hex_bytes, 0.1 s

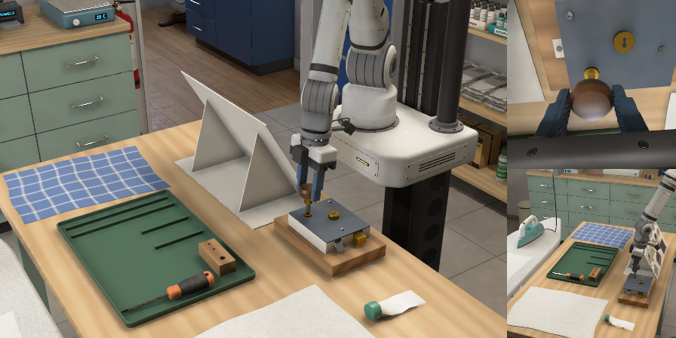R 106 804 1384, -9 99 -6, 53 0 -85, 44. Base. Camera 933, -1 47 88, 100 2 0

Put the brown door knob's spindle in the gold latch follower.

802800814800800800ACE800800800
